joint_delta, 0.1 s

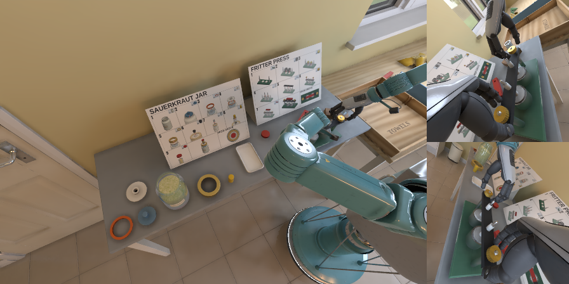R joints 123 37 -128 121 69 -30 42, 445 -84 118, 1 -2 -100, 59 81 -1, 46, tips 15 16 124, 21 77 125, 4 77 125. L joints 120 45 -126 121 73 -32 33, 452 116 118, 0 1 -100, -62 79 1, 47, tips 15 -16 124, 21 -78 126, 4 -78 126. Torso joints 296. Base. Camera 157 680 846, 50 -21 -84, -43 -90 -4

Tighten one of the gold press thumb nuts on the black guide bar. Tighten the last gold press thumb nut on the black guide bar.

R511492479452730561181501t500500500i501500500m500500500 L477500536538365406728500t500500500i501499500m500500500 B500500500
